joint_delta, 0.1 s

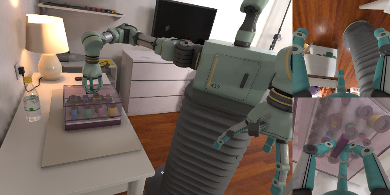R joints 76 105 -79 113 -124 108 106, 252 -576 160, -4 -3 -100, 67 74 -5, 11, tips 0 -19 147, 6 9 143, -6 9 143. L joints 106 28 -90 108 -112 113 -47, 443 93 268, 0 0 -100, 0 -100 0, 142, tips 0 82 147, 71 -41 147, -71 -41 147. Torso joints 330. Base. Camera 859 -37 553, -83 -34 -45, -44 89 14

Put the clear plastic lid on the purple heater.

R498498472499507460520489t500520490i487487490m513487489 B500500500
